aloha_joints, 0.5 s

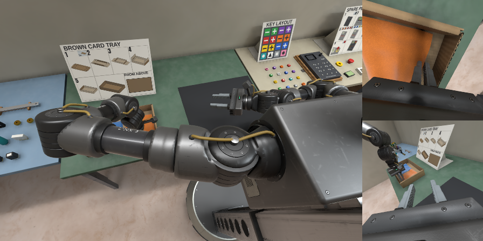R joints 49 17 -89 125 0 -51 54, 385 141 995, 41 84 -35, 90 -44 0, 41. L joints 80 73 -120 110 -54 -15 37, 340 493 800, -2 0 -100, -100 -7 2, 7. Torso joints 778. Base. Camera -15 389 1606, 47 -12 -88, -18 -98 4
[1.402, 1.273, -2.090, 1.916, -0.951, -0.253, 0.644, 0.07, 0.850, 0.289, -1.553, 2.187, -0.008, -0.894, 0.936, 0.37, 0.778, 0.000, 0.000, 0.000]

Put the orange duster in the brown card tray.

[1.417, 1.319, -2.070, 1.973, -0.930, -0.303, 0.633, 0.32, 0.850, 0.290, -1.553, 2.186, -0.009, -0.892, 0.938, 0.37, 0.778, 0.000, 0.000, 0.000]
